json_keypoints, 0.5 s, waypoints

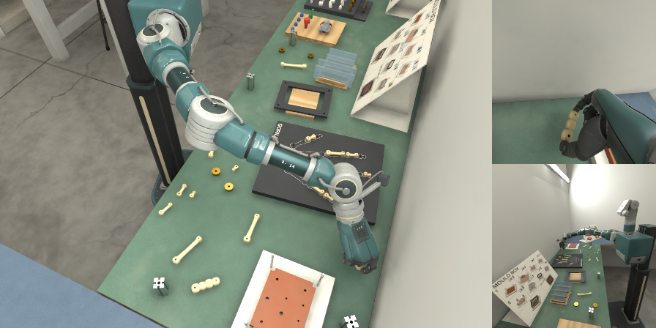R 643 -589 51, -1 0 -100, 55 -83 -1, 37, tips 15 12 124, 15 83 125, 6 45 63, -10 43 56, -22 42 51. Base. Camera 439 -959 877, -10 59 -80, 99 16 -1
{"arm": {"points": [644.5, -589.1, 170.9, 627.6, -564.9, 51.1, 659.3, -612.5, 50.7], "thumb": [15.2, 11.7, 124.2], "index": [14.8, 83.0, 125.1], "middle": [6.1, 44.9, 62.7], "ring": [-10.4, 43.2, 55.7], "little": [-22.0, 41.9, 50.9]}, "base": [0.0, 0.0, 0.000]}

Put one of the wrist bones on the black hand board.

{"arm": {"points": [531.3, -436.2, 193.9, 525.8, -413.8, 74.3, 535.1, -454.5, 73.6], "thumb": [15.9, 23.7, 123.2], "index": [15.8, 71.0, 124.3], "middle": [6.2, 44.9, 62.6], "ring": [-10.7, 43.6, 55.4], "little": [-21.4, 41.2, 51.0]}, "base": [-0.1, -0.1, 0.000]}
